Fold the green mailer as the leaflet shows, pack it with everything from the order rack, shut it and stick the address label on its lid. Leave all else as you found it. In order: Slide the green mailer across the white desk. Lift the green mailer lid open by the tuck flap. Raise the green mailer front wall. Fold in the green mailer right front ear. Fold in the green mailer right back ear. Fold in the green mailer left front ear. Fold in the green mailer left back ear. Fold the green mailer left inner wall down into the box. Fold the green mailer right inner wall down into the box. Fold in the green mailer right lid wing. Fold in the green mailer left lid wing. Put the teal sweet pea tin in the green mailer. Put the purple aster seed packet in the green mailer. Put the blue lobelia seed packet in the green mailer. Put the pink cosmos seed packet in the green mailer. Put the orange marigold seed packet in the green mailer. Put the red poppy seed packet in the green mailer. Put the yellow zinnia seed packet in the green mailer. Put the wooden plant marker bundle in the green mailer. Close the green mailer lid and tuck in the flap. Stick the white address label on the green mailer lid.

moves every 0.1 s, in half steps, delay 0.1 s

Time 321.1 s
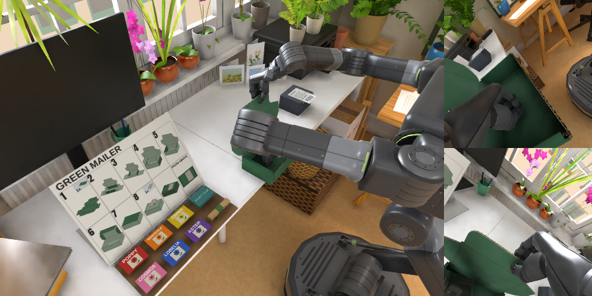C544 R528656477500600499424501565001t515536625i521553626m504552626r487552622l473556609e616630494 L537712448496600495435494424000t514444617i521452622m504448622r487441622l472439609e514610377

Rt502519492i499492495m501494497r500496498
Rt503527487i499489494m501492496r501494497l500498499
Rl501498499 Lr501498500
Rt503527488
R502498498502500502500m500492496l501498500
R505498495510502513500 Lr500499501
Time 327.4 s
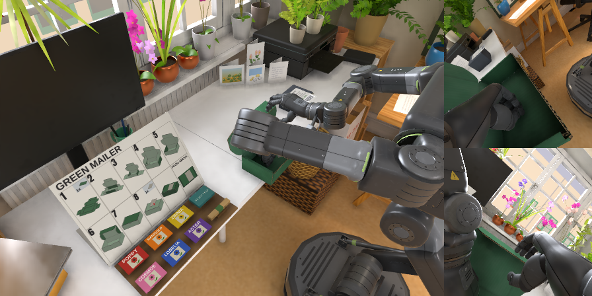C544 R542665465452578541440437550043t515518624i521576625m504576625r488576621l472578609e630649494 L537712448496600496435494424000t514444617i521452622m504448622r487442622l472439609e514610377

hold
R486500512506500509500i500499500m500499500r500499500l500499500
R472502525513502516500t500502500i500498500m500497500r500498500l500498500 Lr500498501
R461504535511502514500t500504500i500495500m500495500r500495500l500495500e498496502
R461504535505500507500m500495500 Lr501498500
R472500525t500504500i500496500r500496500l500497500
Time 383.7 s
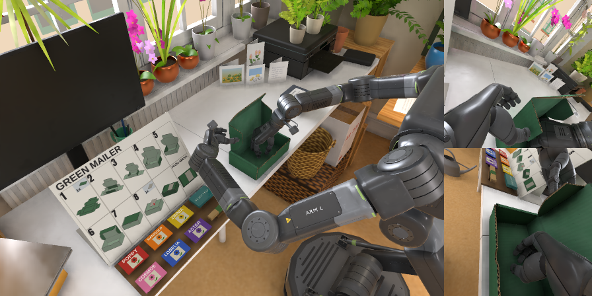C544 R535709460510599502402510481014t515535624i522570628m504559625r487559621l472561609e629655490 L500679452574540554563486423056t515490624i521419625m504419625r487418622l473417610e521658341

R522430484i499491498m500501500r500501500l500501500 L480496440497488505500t500499500i500499500m500499500l500499500
R524424484i499491498 L488496449493492509500
R531426489500500502500t500498500i499495499m500502500r500502500l500502500 L494496463488496514500t500501500i500498500m500499500r500499500l500499500
R542436495499502504500 L499494470487500516500i500499500
R557454499497502507500t500497500i500502500m500503500r500503500l500503500 L499494472487500516500t500501500i500499500m500499500r500498500l500499500
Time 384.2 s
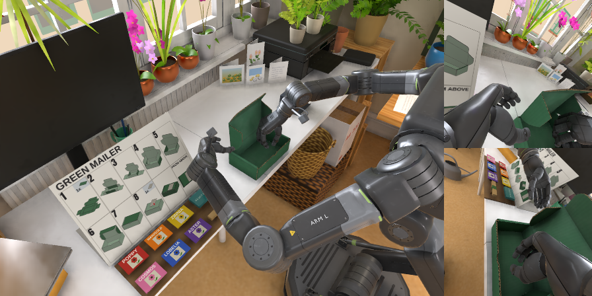C544 R541692457509600502402509481012t515534624i521561626m504560625r487561622l472563609e631651494 L496679440568548556569487429057t515489624i521417625m504417625r487417622l472415610e520654329

R572466504497502509500 L501494471487500516500
R581476509498500512500t500497500i500503500m500503500r500503500l500503500 L499494470487500516500t500501500i500499500m500498500l500499500
R585480514498502514500e600492528 L499494470485500517500
R586484516496502513500t500497500i500503500m500503500r500503500l500503500 L499494470485500517500t500502500i500498500r500499500l500499500
R588484516496502513500t500497500 L499494472487500516500
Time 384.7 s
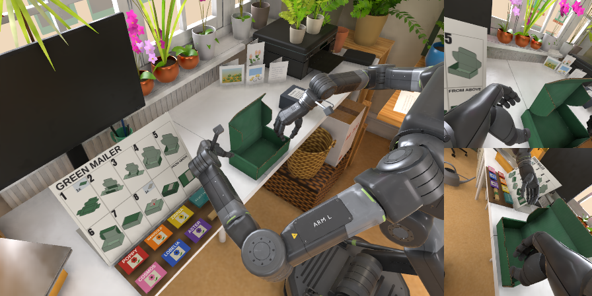C544 R560685459499600500401499483020t515530624i521564626m504564625r487565622l472567609e653648501 L495678432559564549571488431060t515490624i521416625m504415625r487415622l472413610e518647321

R587486514496502513500t500497500i500503500m500503500r500503500l500503500 L499496472487500516500m500499500r500498500l500499500
R585484514498502514500t500497500i500503500m500503500r500503500l500503500 L500496474487500516500
R582482515498502512500t500497500i500503500m500503500r500503500l500503500 L499494472485500517500t500501500i500499500m500499500l500499500
R582480515498500512500t500497500i500503500m500503500r500503500l500503500 L497496472485500517500
R571482513498500511500 L497494472487500516500t500502500i500498500m500499500r500499500l500499500
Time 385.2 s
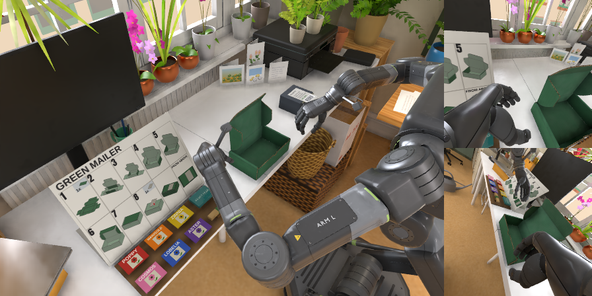C544 R577682462488599499402488484028t515525624i521569626m504569625r487569622l472571609e674644503 L494678426551575542572489432063t515492624i521415625m504415625r487414622l472412609e518642317

R544490507497500507500 L499496472487500516500t500501500i500499500
R516496501 L499494470487502516500t500501500i500499500m500498500l501499500
L499496470485500517500t500501500
R500500498500500500500 L497496472487500516500t500502500i500499500r500499500l500499499
L497498472487500516500i500499500
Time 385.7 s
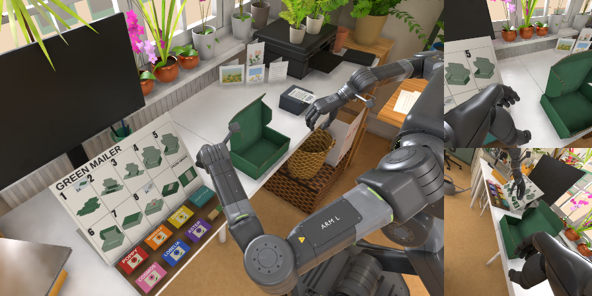C544 R584680463484599497402484485031t515524624i521570626m503570625r487571622l472572609e687638502 L492678418538587532574492433066t515494625i521413625m504413625r487413622l473412610e518637311

L497496472487500516500i500498500m500499500r500498500l499497499
L499496470485500519500
L497496470485500519500t500501500m500498500
L499498470485500517500l500497499
L497498472487500516500t500502500i500499500r500499500l500497499
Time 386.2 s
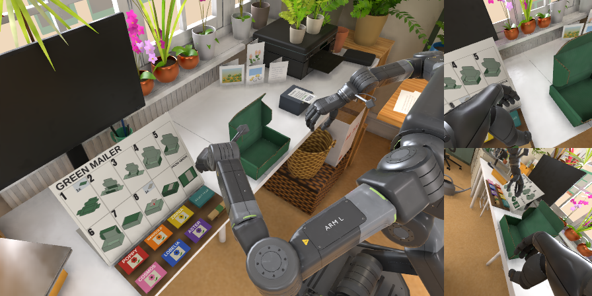C544 R584680463484599497402484485031t515524624i521570626m503570625r487571622l472572609e688638502 L491678410525594521575495434069t515495625i521411625m503411625r487411622l473411609e519634308

L499500472487500516500l500497499
L499498472487500516500i500498500m501499500r500498500l500497499
L499498470485500517500i500499500
L497496472487500516500t500501500i500499500m500498500
L497496472487500516500m500499500
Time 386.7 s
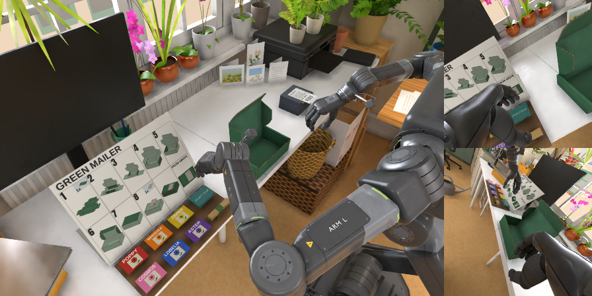C544 R584680463484599497402484485031t515524624i521570626m503570625r487571622l472572609e687638502 L490678403513598511575497434072t515496625i521410625m504410625r487409622l473407608e520632305

L497496472487500516500t500502500i500499500m500499500r500499500l500499500
L499498472485500517500i500499500
L500498476486500514500t500501500
hold
hold
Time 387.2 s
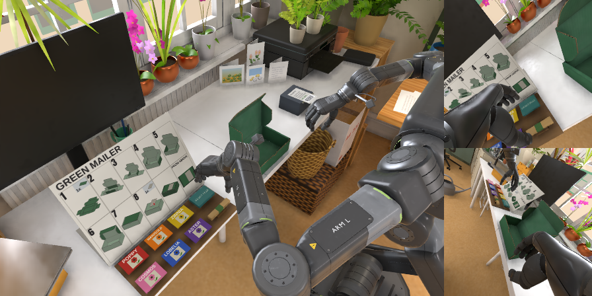C544 R584680463484599497403484485031t515524624i521570626m503570625r487571622l472572609e687638502 L489677397500600501576500435075t515498625i521409625m504409625r487408622l473408608e520630303

hold
hold
L502498500
hold
R500500502
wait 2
R500500500
hold
R502498502 L498500502t500499500i500501500m500501500l499500500
R524498510 L486512514t500497500i500503500r500501499
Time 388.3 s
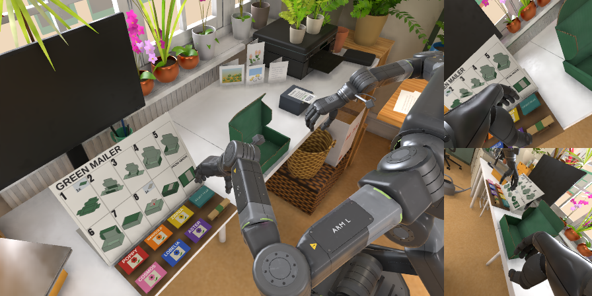C544 R584680463484599497403484485031t515524624i521570626m503570625r487571622l472572609e687639502 L489677396500600500576500435075t515498625i521409625m504409625r487408622l473408608e521629302

R552498520 L469528532t501500500i500502500r500500499l500502501e485520535
R574500530 L457548546t500498500i500502500m500501500r500503500
R581500535 L450564553t501485500i500508500m500505500r500503500
R581498535 L457580546t500497500i500502500m500503500
R583496535 L463588534t500492500i500505500m500504500
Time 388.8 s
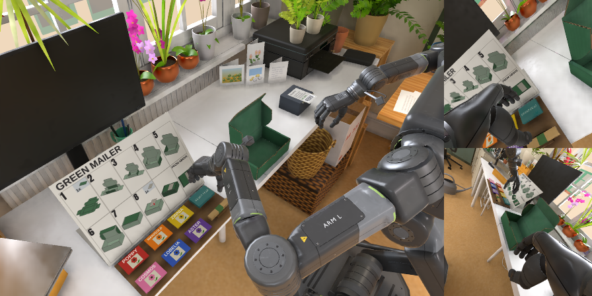C544 R596680468484599498403484485031t515524624i521570626m504570625r487571622l472572609e701628499 L482685404501600500576500435066t515493625i521413625m504411625r487411622l473410609e518635311

R581496535 L477582520500500502500t499505499i500497500m499500500
R578496532 L487570510t500504500
R555498523 L499554504t500505500m500499500
R526498512500500500500 L501542504
L500526502
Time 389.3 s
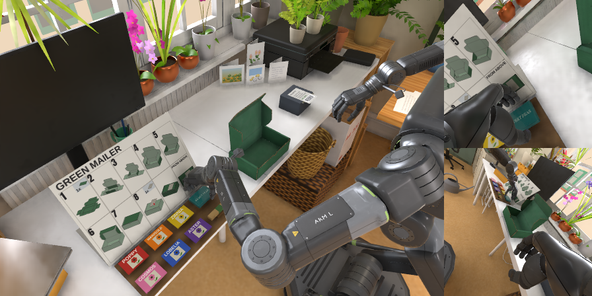C544 R614679476484599498403483485031t515524624i521570626m504570625r487571622l472572609e717605489 L477704409500600500576500435065t515493625i521413625m504413625r487412621l473410609e518645319

hold
L500502500
hold
hold
hold
hold
